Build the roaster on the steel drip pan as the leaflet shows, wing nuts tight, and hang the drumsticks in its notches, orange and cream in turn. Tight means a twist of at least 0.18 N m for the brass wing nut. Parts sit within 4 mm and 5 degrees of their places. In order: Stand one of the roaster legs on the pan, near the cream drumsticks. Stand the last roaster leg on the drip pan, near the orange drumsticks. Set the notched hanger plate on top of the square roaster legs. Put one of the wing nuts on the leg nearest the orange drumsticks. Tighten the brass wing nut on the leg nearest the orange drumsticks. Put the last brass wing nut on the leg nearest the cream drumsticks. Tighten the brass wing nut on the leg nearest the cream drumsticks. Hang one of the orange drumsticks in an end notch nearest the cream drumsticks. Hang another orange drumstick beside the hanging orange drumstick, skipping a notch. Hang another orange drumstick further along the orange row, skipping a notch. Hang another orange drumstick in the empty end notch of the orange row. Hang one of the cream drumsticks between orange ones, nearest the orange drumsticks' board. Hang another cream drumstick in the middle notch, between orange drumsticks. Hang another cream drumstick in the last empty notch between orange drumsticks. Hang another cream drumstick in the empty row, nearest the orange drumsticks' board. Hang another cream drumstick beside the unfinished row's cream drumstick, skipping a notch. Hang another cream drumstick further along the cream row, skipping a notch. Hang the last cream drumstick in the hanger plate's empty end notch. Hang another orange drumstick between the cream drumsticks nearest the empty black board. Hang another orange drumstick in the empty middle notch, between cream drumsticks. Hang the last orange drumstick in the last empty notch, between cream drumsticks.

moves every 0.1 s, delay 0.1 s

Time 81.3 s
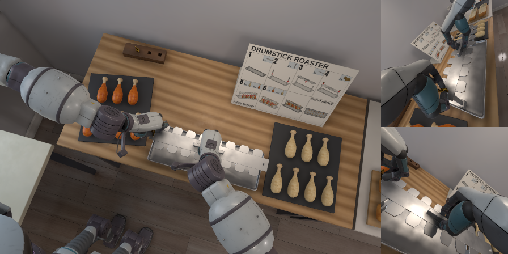C574 R517759306505600503527496596006t521545652i533571654m510571654e565703179 L465761323500600500410500456001t524458633i527429635m509444578e337681355

R500515500 L497501508
R501515500
hold
hold
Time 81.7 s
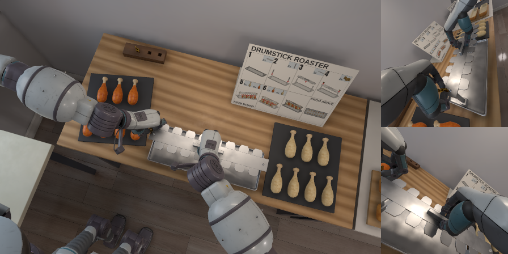C574 R517760306505600503527496596006t521545652i533571654m510571654e565703179 L463761325500600500410500456001t524458633i527429635m509444578e334681354

hold
hold
L501499502
hold
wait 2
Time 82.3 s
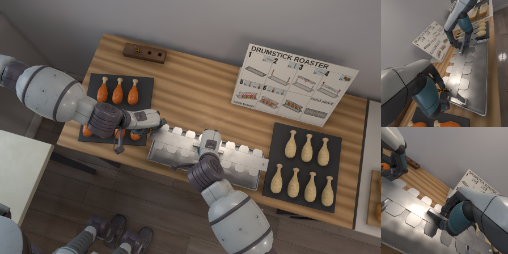C574 R517760306505600503527496596006t521545652i533571654m510571654e565703179 L463761325500600500410500456001t524458633i527429635m509444578e334681354

L503500501499500499500
L504500499498500497500
L506501496496500494500
L507502495494500493500
L506504496495500494500
